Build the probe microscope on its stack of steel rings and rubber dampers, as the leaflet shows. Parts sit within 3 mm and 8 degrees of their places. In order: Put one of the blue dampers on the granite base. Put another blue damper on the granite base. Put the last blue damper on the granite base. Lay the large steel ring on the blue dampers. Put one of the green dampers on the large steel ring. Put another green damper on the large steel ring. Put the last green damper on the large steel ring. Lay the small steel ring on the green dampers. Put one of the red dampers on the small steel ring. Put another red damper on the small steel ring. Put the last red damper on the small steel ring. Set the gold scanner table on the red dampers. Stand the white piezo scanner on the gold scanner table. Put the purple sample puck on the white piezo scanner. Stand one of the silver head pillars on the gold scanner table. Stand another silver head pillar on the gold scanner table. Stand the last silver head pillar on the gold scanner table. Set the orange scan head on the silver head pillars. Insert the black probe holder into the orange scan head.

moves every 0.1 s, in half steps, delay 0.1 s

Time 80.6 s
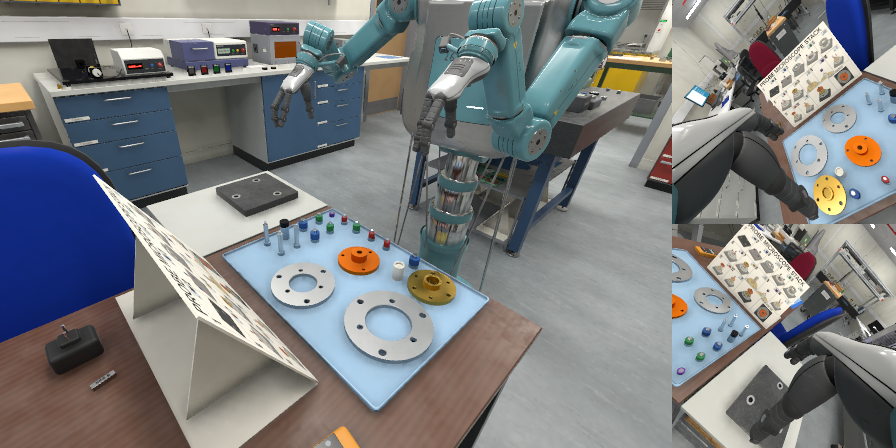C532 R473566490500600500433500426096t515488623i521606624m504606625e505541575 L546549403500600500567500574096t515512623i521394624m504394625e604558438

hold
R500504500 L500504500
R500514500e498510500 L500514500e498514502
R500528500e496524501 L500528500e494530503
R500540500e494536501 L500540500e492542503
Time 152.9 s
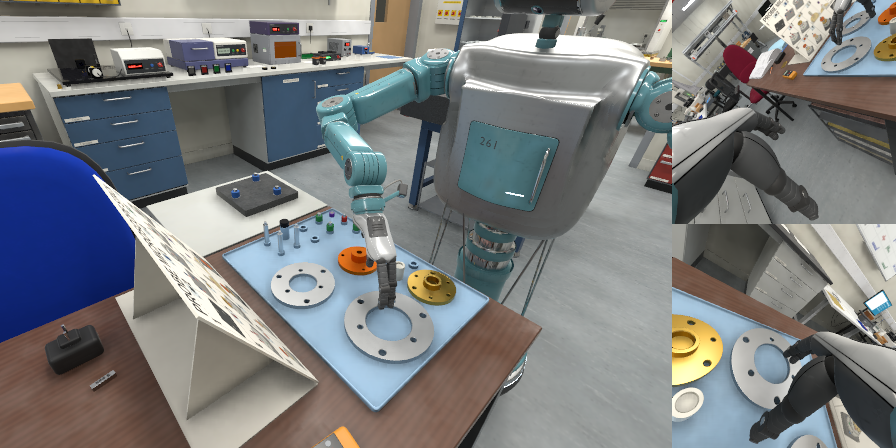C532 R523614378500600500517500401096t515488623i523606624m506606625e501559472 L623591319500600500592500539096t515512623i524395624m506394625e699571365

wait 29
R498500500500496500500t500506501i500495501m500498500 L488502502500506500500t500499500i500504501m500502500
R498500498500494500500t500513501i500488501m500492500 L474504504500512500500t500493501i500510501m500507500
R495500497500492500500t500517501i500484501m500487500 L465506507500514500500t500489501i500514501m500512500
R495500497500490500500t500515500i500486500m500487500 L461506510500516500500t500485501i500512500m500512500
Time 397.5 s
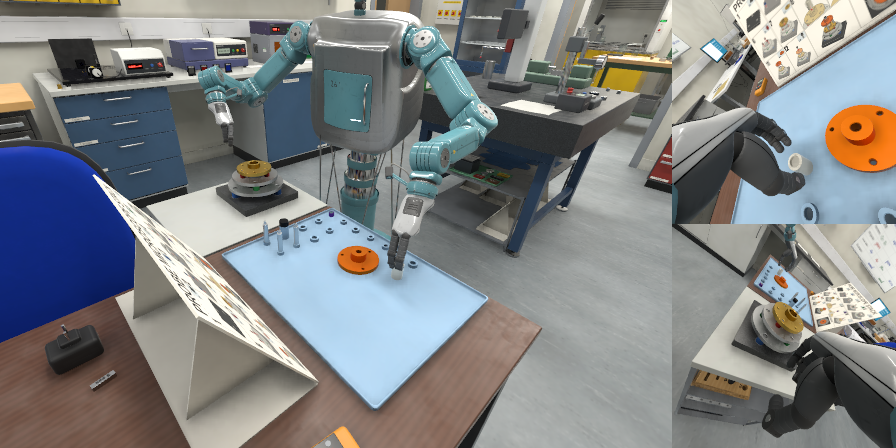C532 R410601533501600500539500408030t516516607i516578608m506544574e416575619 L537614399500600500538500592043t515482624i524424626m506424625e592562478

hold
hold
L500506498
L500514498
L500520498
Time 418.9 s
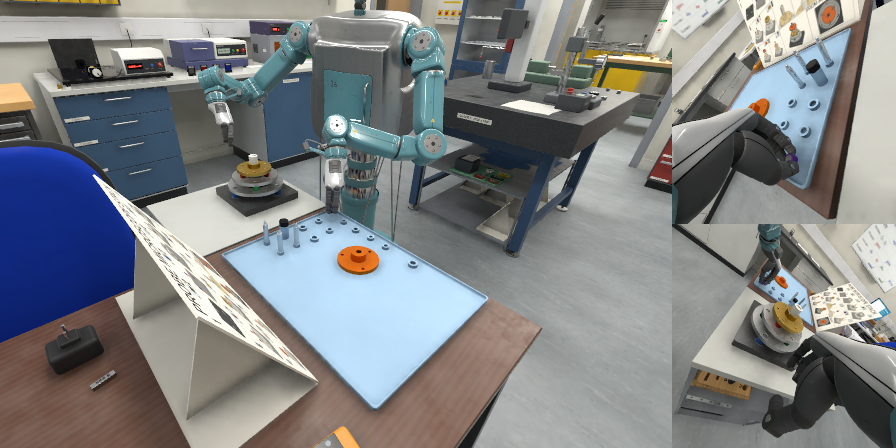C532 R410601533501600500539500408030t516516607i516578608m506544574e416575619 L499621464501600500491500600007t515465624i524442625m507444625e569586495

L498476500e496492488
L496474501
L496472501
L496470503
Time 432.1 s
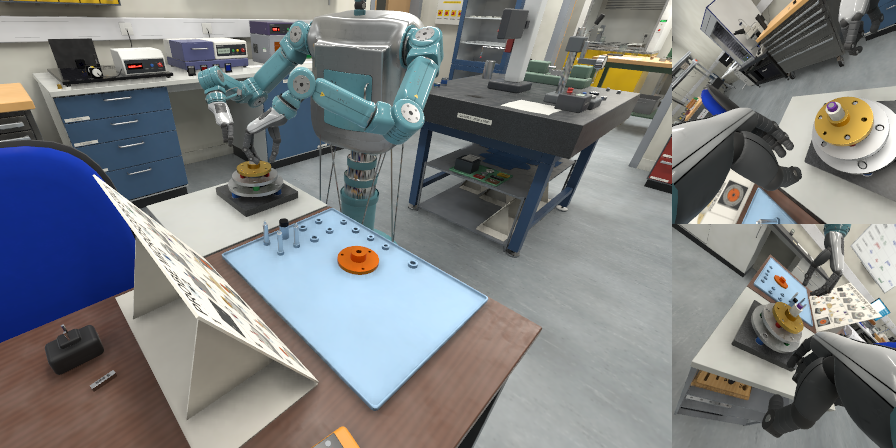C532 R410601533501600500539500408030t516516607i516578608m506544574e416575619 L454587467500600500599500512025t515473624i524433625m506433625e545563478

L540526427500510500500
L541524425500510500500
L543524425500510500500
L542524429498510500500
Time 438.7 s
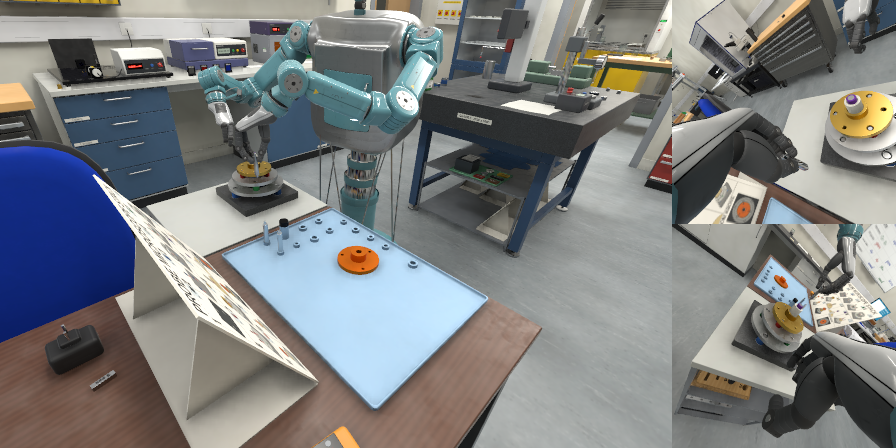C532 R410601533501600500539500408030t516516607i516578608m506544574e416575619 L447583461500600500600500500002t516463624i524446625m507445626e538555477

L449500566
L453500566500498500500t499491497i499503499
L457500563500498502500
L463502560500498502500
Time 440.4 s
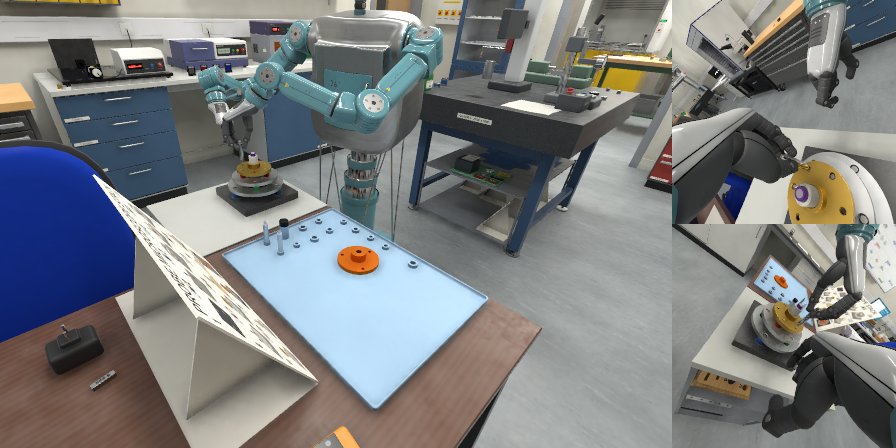C532 R410601533501600500539500408030t516516607i516578608m506544574e416575619 L430588497499600499600501504002t515463624i524446625m506445626e523559489

L500504500496500503500
L500504500496500503500
L500504498
hold
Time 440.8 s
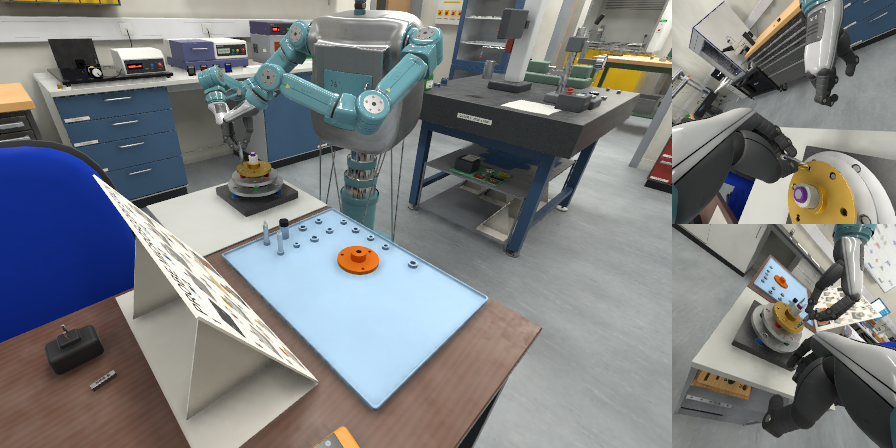C532 R410601533501600500539500408030t516516607i516578608m506544574e416575619 L430589497498600496600502504002t515463624i524446625m506445626e524560489

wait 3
L500502502
L502504502
hold
L500504500t498491497i499504499m500507496
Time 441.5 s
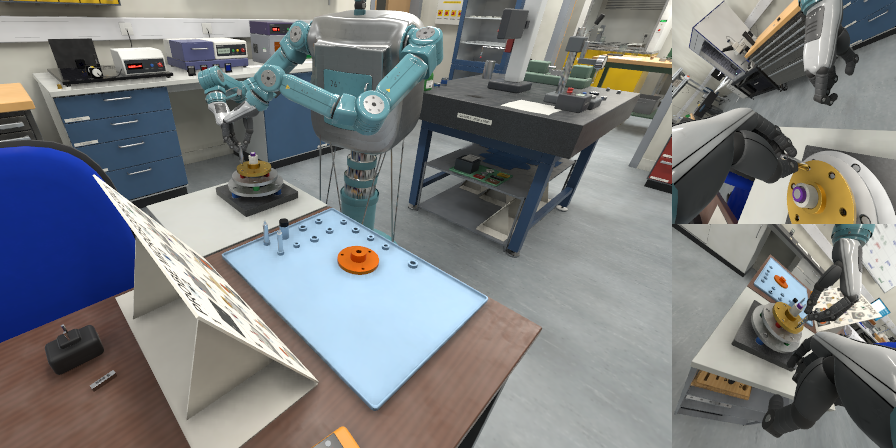C532 R410601533501600500539500408030t516516607i516578608m506544574e416575619 L430589497498600496600502504002t515463624i524446625m506445626e524561489

L500504500
L500506502
L500506500
L500506500
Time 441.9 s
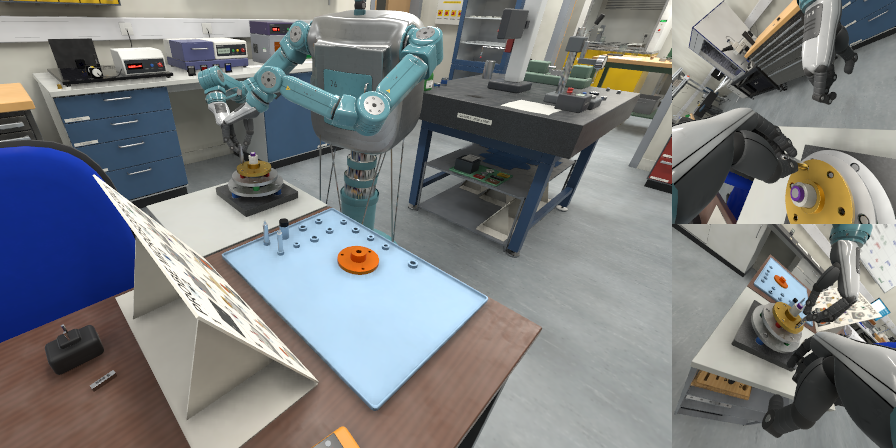C532 R410601533501600500539500408030t516516607i516578608m506544574e416575619 L430590497498600496600502504002t515463624i524446625m506445626e524561489

L500504500
L500504500
L500506500
L500508500
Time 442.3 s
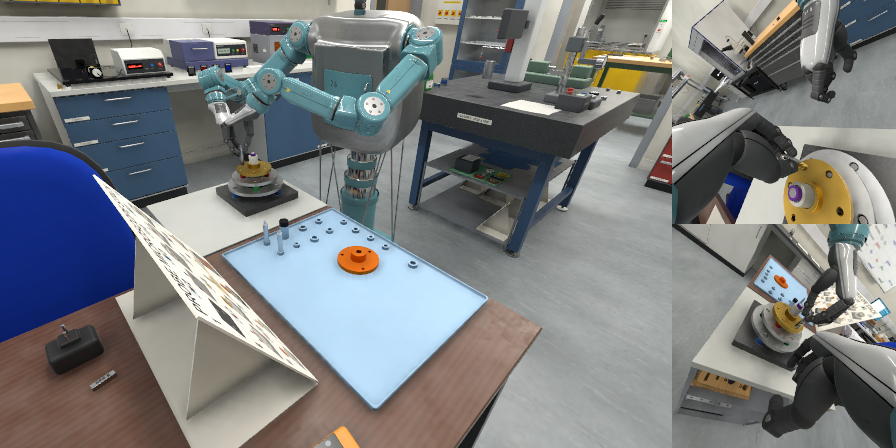C532 R410601533501600500539500408030t516516607i516578608m506544574e416575619 L430591497498600496600502504002t515463624i524446625m506445626e524562490

L500506500
L502506500m500507497
L500500500t499489496i499504498m500508496
Lt499488496
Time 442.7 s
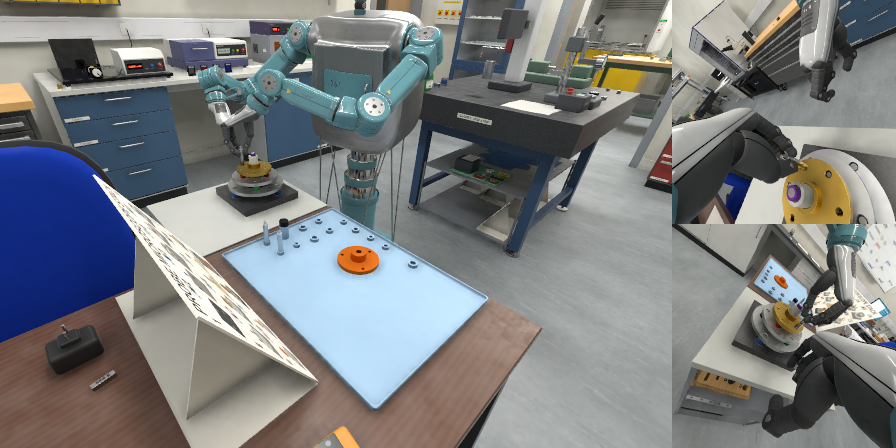C532 R410601533501600500539500408030t516516607i516578608m506544574e416575619 L430592497498600496600502504002t515463624i524446625m506445626e524562490

hold
Lm499508497
hold
hold
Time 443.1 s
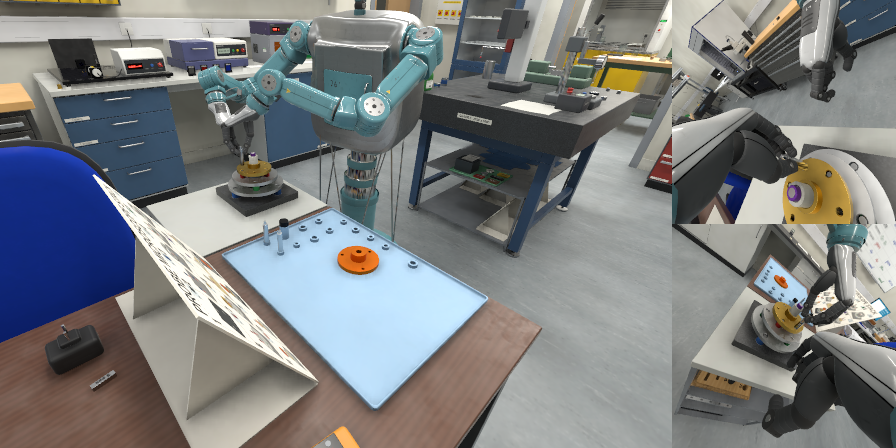C532 R410601533501600500539500408030t516516607i516578608m506544574e416575619 L430592497498600496600502504002t515463624i524446625m506445626e524562490

Lt499493497i499503499m500505497
Lt500498500i500501500m500501500
Lt500501500i500499500m500499500
Lt500501500i500498500m500498500
Lt500502500i500498500m500498500
Lt500502500i500497500m500497500
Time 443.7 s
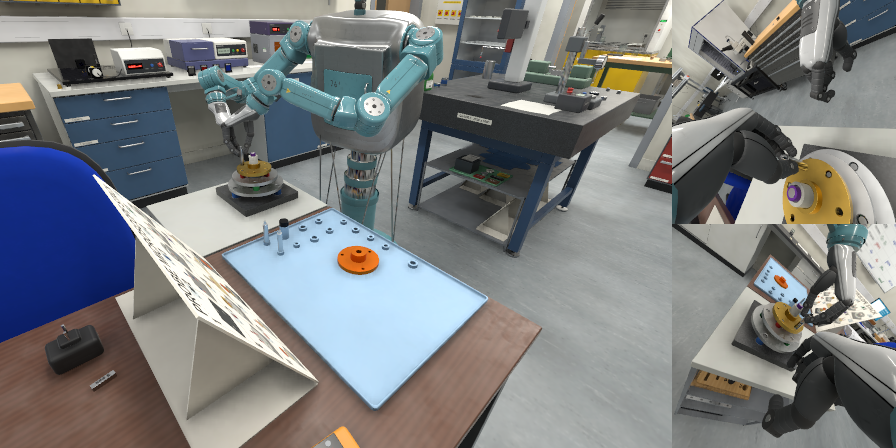C532 R410601533501600500539500408030t516516607i516578608m506544574e416575619 L430592497498600496600502504005t515465624i524445625m506443626e524562490

Lt500507500i500492500m500491499
Li500492500
Lt501504500m501495499
hold
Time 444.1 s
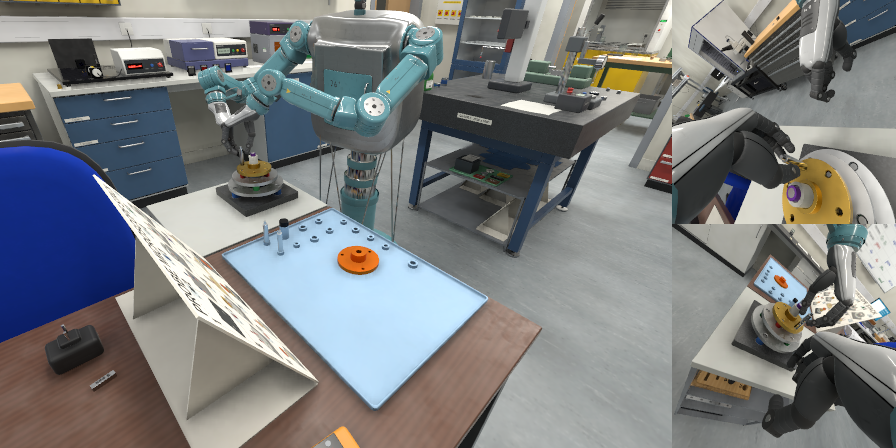C532 R410601533501600500539500408030t516516607i516578608m506544574e416575619 L430592497498600496600502504019t514471624i524437625m506435625e524562490

hold
hold
L502496500
L502490500
L500480500
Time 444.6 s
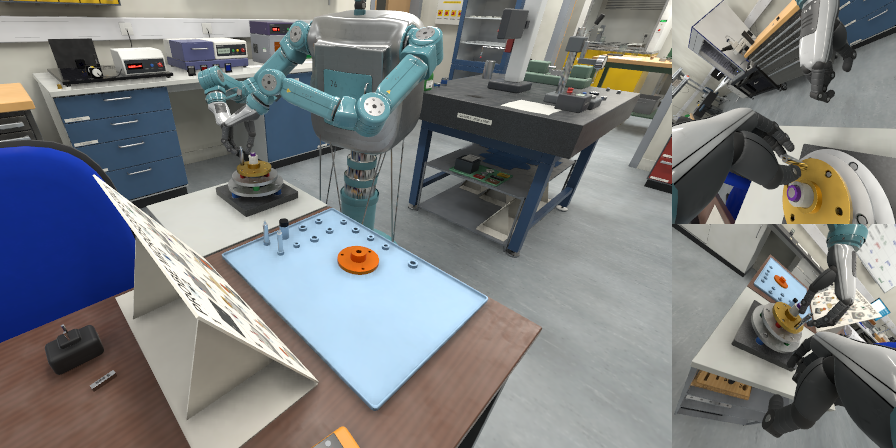C532 R410601533501600500539500408030t516516607i516578608m506544574e416575619 L430591497498600496600502504020t515471624i524436625m507435625e524562490

L498472500
L498468500
L502468498
L508476487
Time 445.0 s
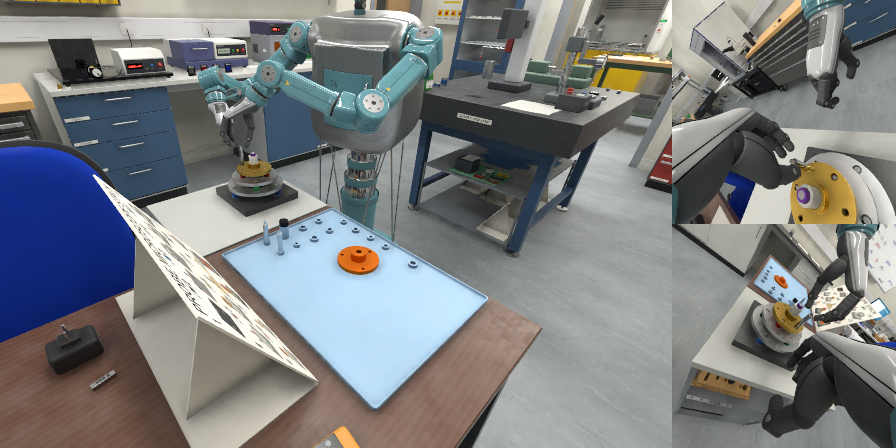C532 R410601533501600500539500408030t516516607i516578608m506544574e416575619 L430586497498600496600502504020t515471624i524436625m507435625e523560489

L514486472t500502500i500497500m500498500
L520492461
L525494454500498500500
L528496447500492500500
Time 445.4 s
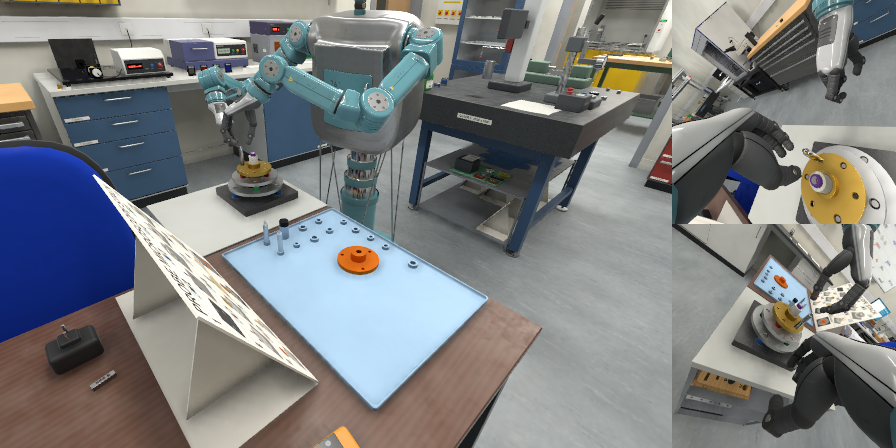C532 R410601533501600500539500408030t516516607i516578608m506544574e416575619 L433582491498600496600502505024t515472624i524433625m507433625e525558486

L530500443500486498500
L531504439502482498500
L533506434502482500500
L532506430502480500500
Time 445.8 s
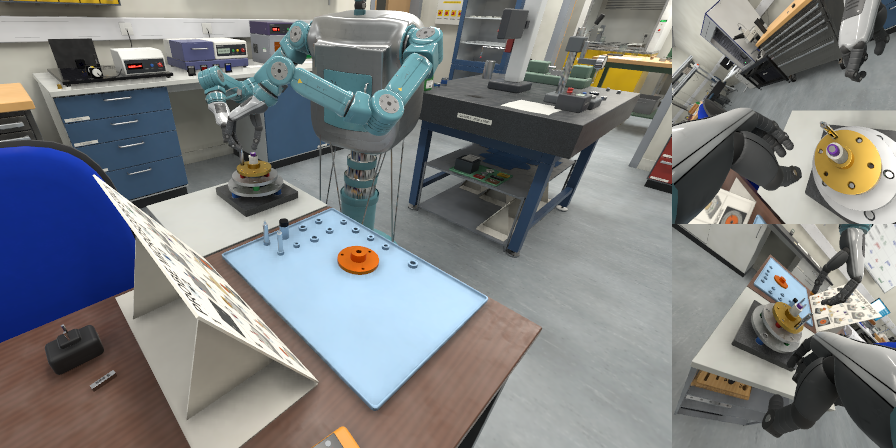C532 R410601533501600500539500408030t516516607i516578608m506544574e416575619 L440583478499600497599501515024t515473624i524433625m507433625e531558482

L532506429500480500500
L534510428500480500500
L537514426500480500500
L537520424502478500500
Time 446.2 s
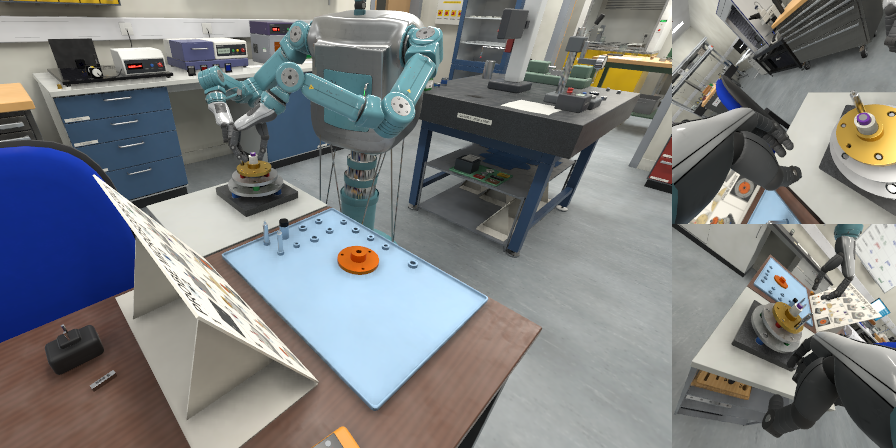C532 R410601533501600500539500408030t516516607i516578608m506544574e416575619 L447584463499600497596501529024t515473624i524433625m507433625e538559479

L533524426502478500500
L534528428500478500500
L536530428500480500500
L536530428500480500500
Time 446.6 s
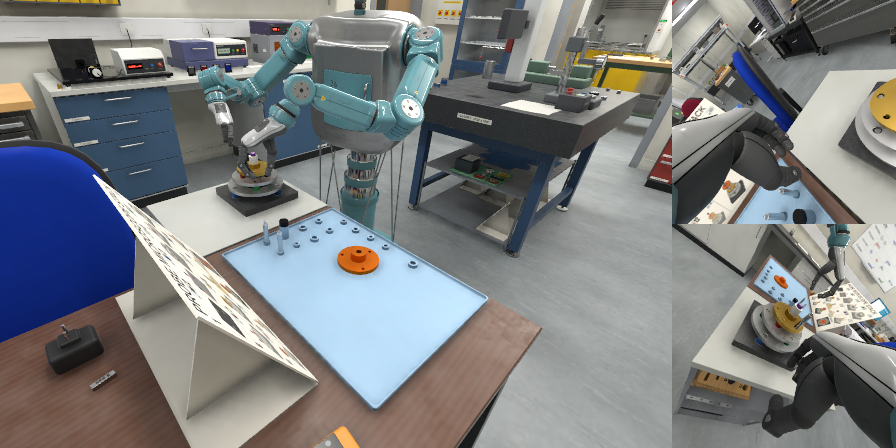C532 R410601533501600500538500408030t516516607i516578608m506544574e416575619 L454590448500600498590501544024t515473624i524433625m507433625e543560477

L534530432500480500500
L533528434500480500500
L531524437500482500500e511492492
L529522439500486500500
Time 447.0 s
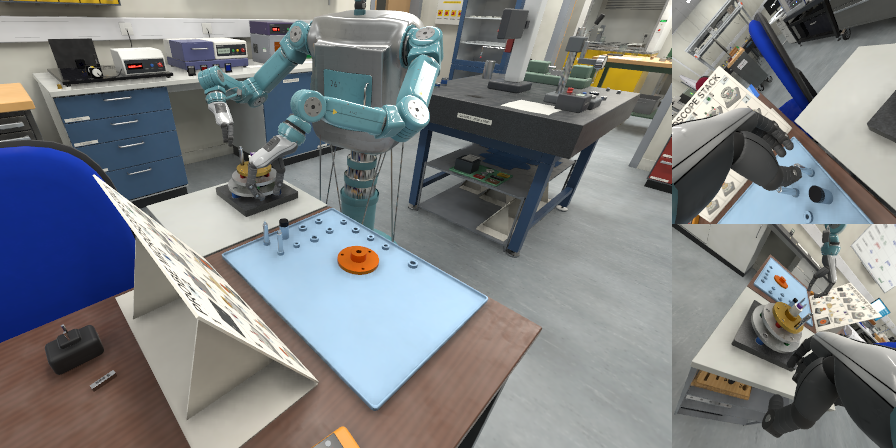C532 R410601533501600500539500408030t516516607i516578608m506544574e416575619 L461596434500600499583500556024t515473624i524433625m507433625e547560476

L528522443500490500500
L525524450
L520526459500498500500
L515530467
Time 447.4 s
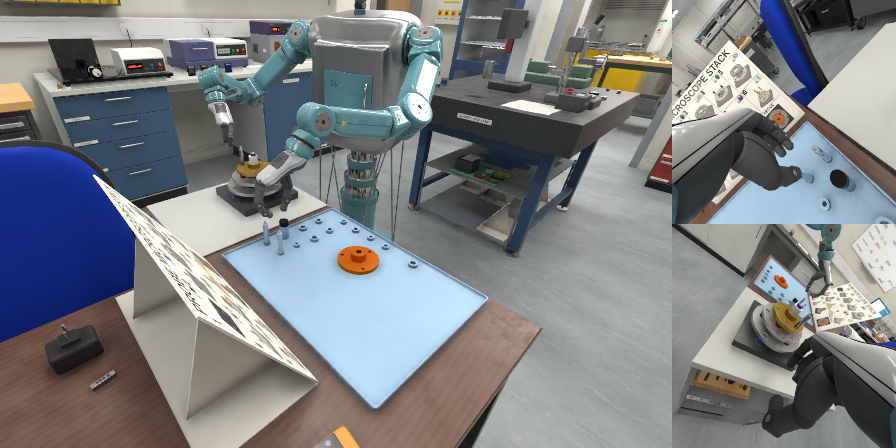C532 R410601533501600500539500408030t516516607i516578608m506544574e416575619 L467601422500600500579500561024t515473624i524433625m507433625e548558474

L512530474
L508520485
hold
hold
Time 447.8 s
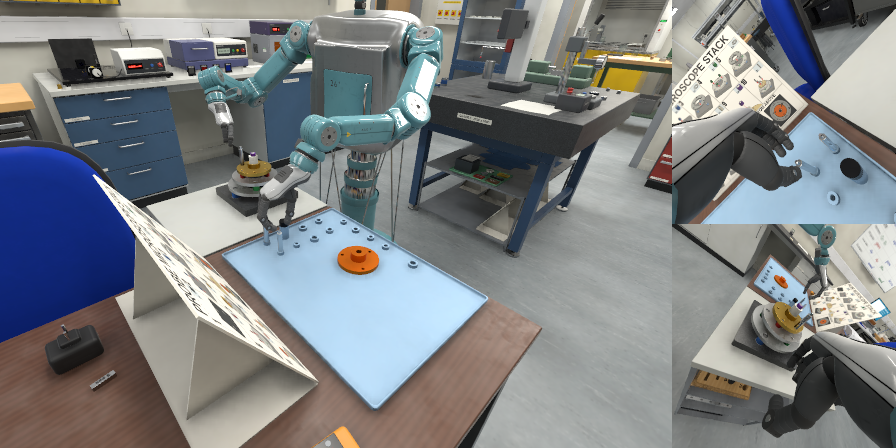C532 R410601533501600500539500408030t516516607i516578608m506544574e416575619 L469606418500600500579500561024t515473624i524433625m507433625e547558475

L500500500
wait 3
L498506500
L498514500
L498520502
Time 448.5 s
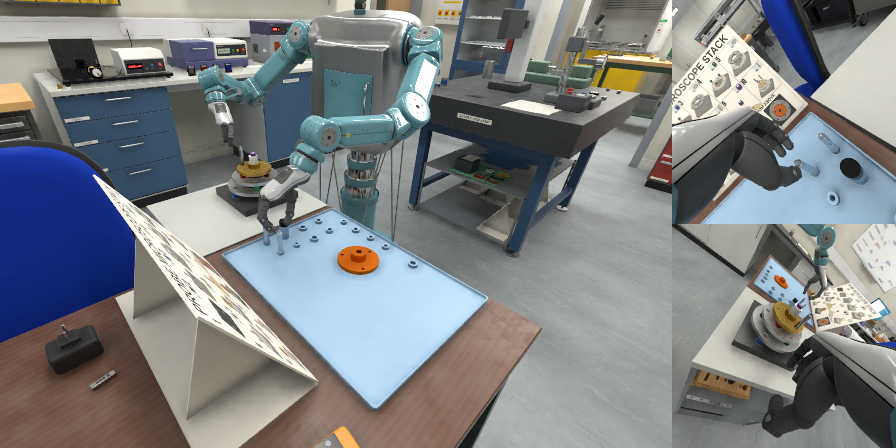C532 R410601533501600500539500408030t516516607i516578608m506544574e416575619 L469606418500600500579500561024t515473624i524433625m507433625e546558475

L498522502
L498524500
L500524500
L500520500
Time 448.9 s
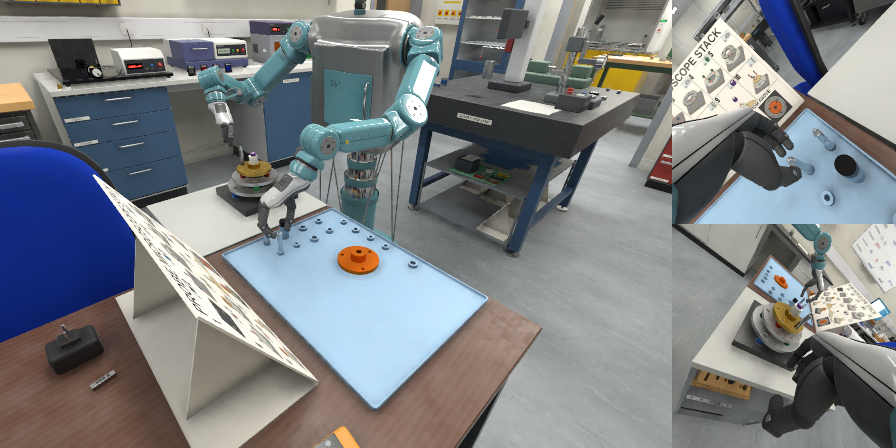C532 R410601533501600500539500408030t516516607i516578608m506544574e416575619 L469611418500600500579500561024t515473624i524433625m507433625e545559476

L502516500
L500510500
hold
hold
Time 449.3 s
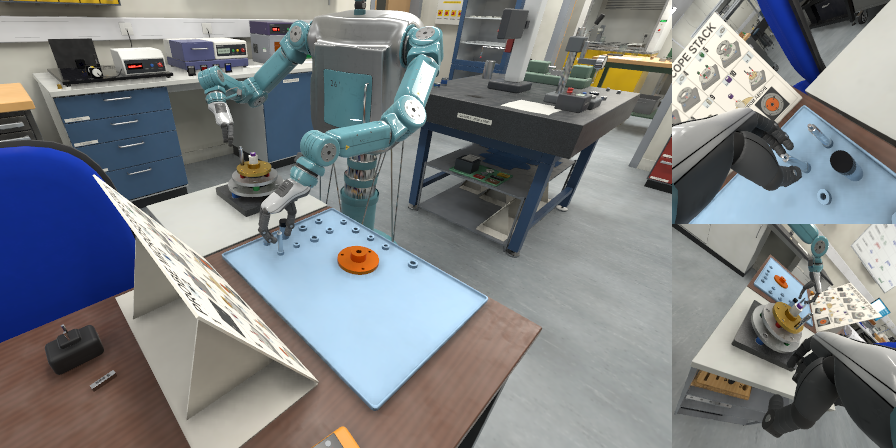C532 R410601533501600500539500408030t516516607i516578608m506544574e416575619 L469614418500600500579500561024t515473624i524433625m507433625e545560476

Lt500496500i500502500m500503500
Lt500494500i500504500m500505500
hold
Lt500495500i500504500m500505500
Lt500496500i500504500m500505500
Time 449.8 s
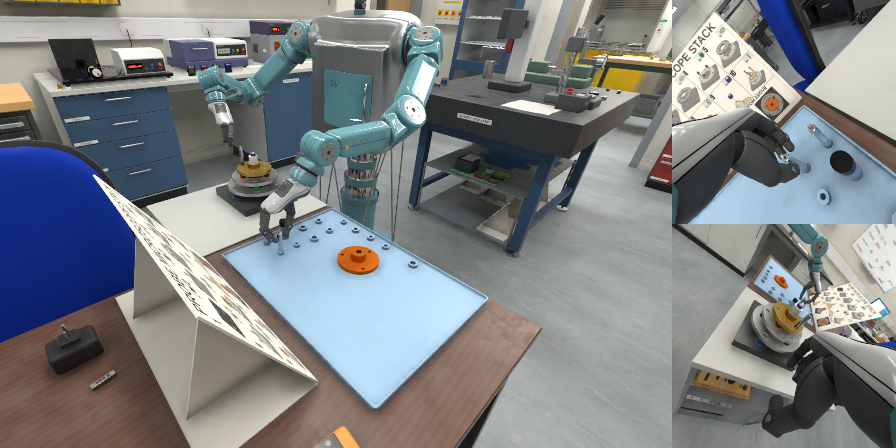C532 R410601533501600500539500408030t516516607i516578608m506544574e416575619 L469614418500600500579500561015t515468624i524436625m507438625e545560476

Lt500496500i500504500m500505500
Lt500496500i500504500m500505500
Lt500495500i500504500m500505500
Lt500501500i500504501m499500500
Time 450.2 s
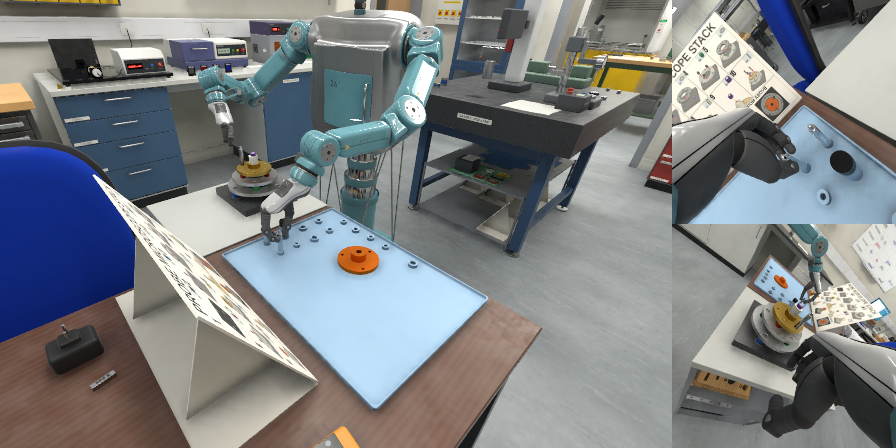C532 R410601533501600500539500408030t516516607i516578608m506544574e416575619 L469614418500600500579500561007t515464625i524441625m507442626e545560476

Lt500501499i500504500
Li500505500
Lt500496499i499502499m500502499
Lt500492499i499502499m500504499
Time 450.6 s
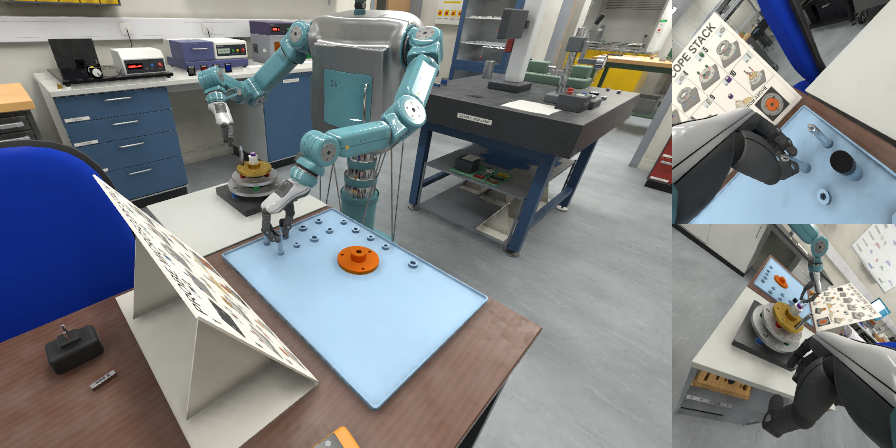C532 R410601533501600500539500408030t516516607i516578608m506544574e416575619 L469614418500600500579500561006t515465624i524446626m506442626e545560476

hold
Lt501491498i499503499m500505498
Lt501491497i499505498m500506497
hold
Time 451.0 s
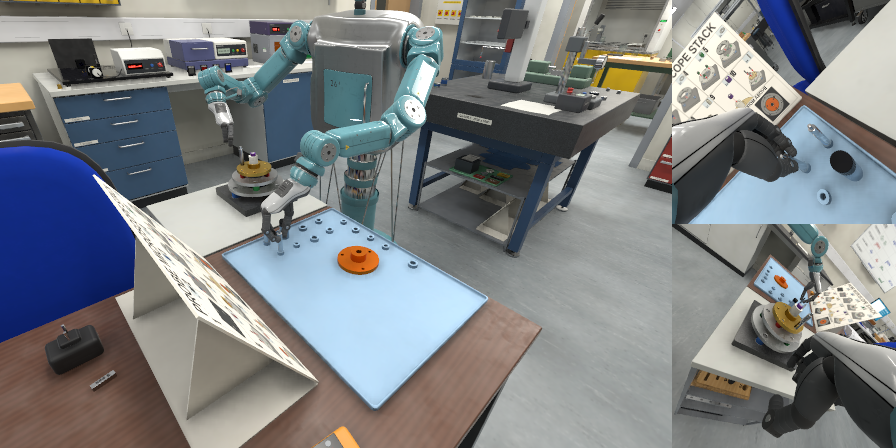C532 R410601533501600500539500408030t516516607i516578608m506544574e416575619 L469614418500600500579500561003t515462625i524445625m506443626e545560476

hold
L500496500i499503499
L500490500
L500486500
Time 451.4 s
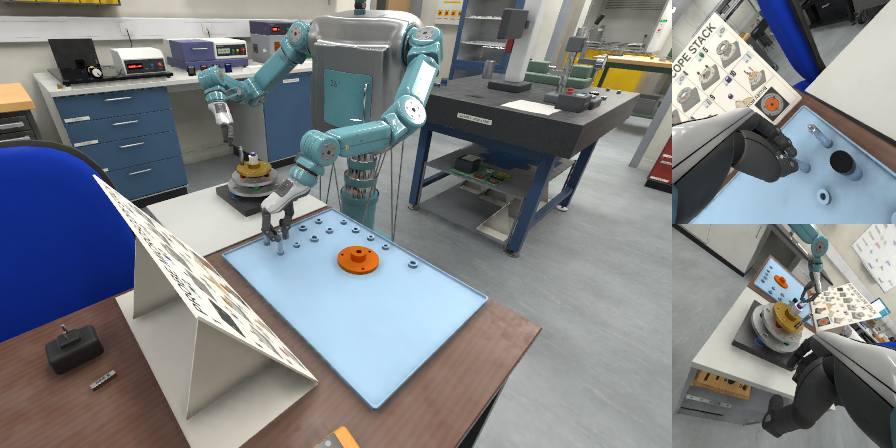C532 R410601533501600500539500408030t516516607i516578608m506544574e416575619 L469614418500600500579500561003t516462624i524446625m506443625e545560476

L500484500
L500478500
L500472500
L500464502
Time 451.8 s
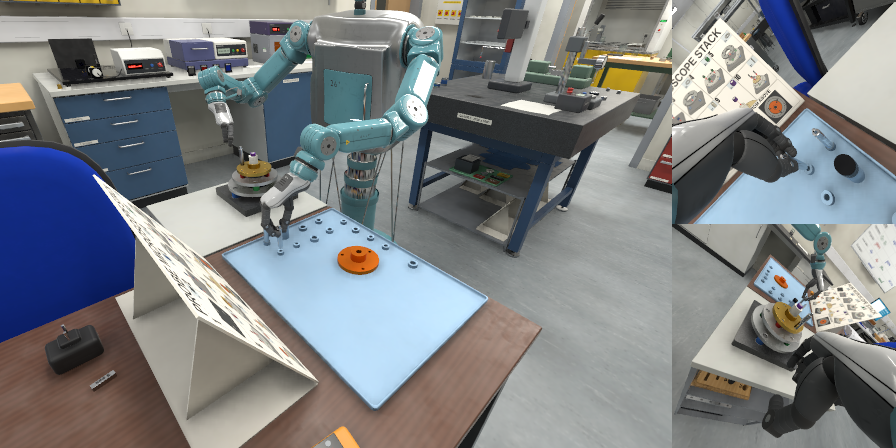C532 R410601533501600500539500408030t516516607i516578608m506544574e416575619 L469610418500600500579500561003t516462624i524446625m506443625e546560476

L498458502
L497452507500502500500
L496446511
L492442517500506500500
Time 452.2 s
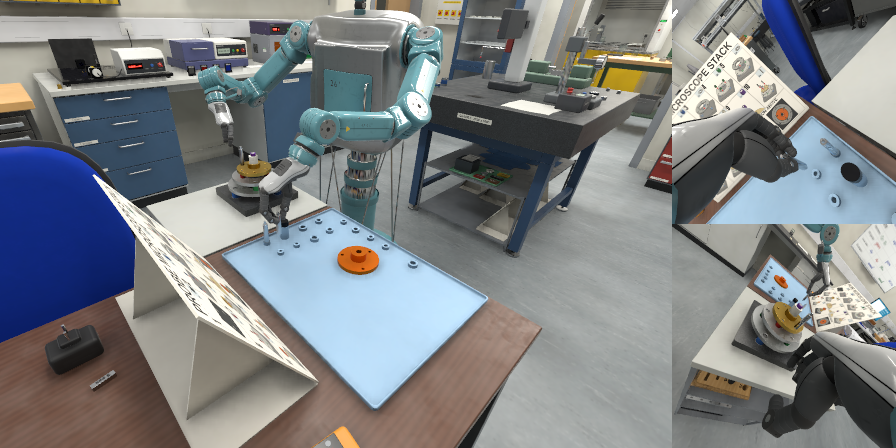C532 R410601533501600500539500408030t516516607i516578608m506544574e416575619 L468601419500600499580500560003t516462624i524446625m506443625e547558474

L488440526500512500500
L484444539500514498500
L479452550502514498500
L475466562502514500500e502496498
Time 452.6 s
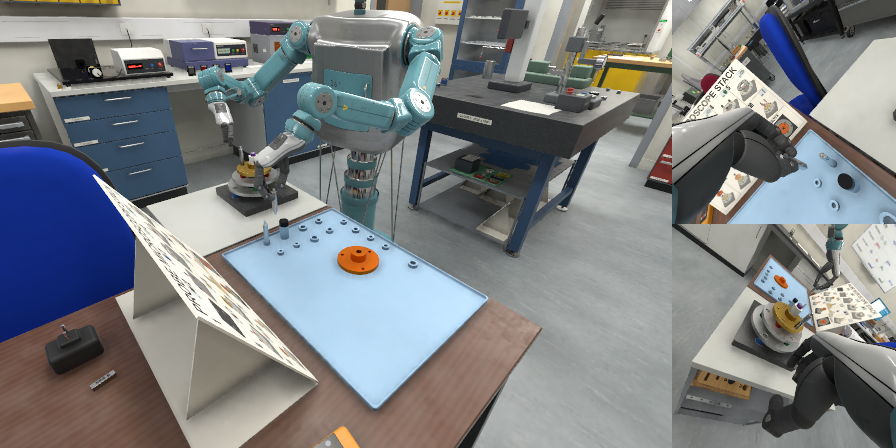C532 R410601533501600500539500408030t516516607i516578608m506544574e416575619 L466589425501600499584500554003t516462624i524446625m506443625e548555473

L472478571500514500500
L469488575500516500500t500490497
L463494578502516500500t500489496m499507497
L461498579502516500500t499491497i500503499m500506497
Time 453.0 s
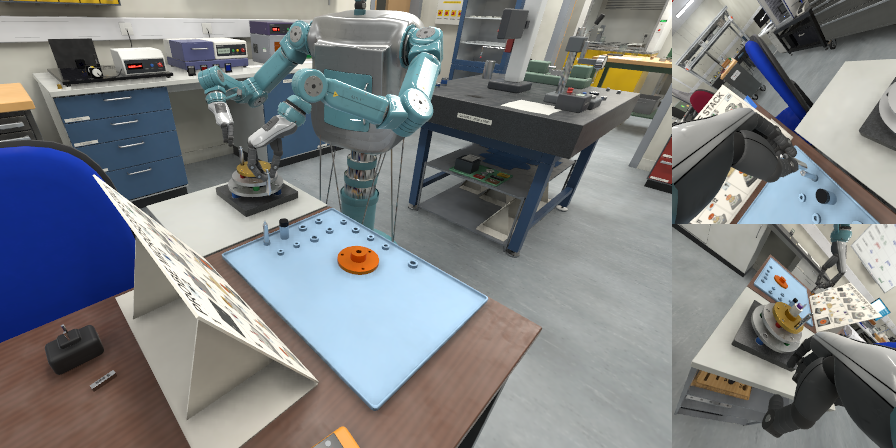C532 R410601533501600500539500408030t516516607i516578608m506544574e416575619 L460584440500600499590500545003t516462624i524446625m506443625e547555473

L461498579500516500500
L463498576500516500500
L465498574502514500500i499502499
L467498574502514500500
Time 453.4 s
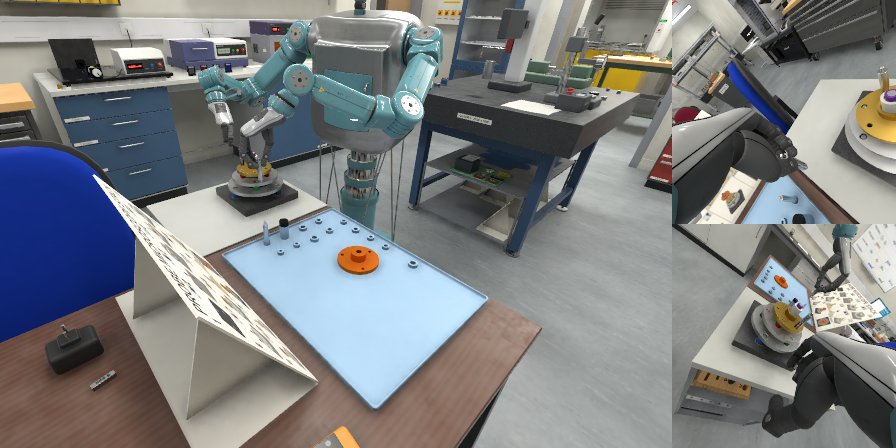C532 R410601533501600500539500408030t516516607i516578608m506544574e416575619 L452584456500600499594500534002t515462624i524446625m507443625e543558476

L471500573500514500500
L472500571500514500500
L476504566502512500500
L479508562502508500500
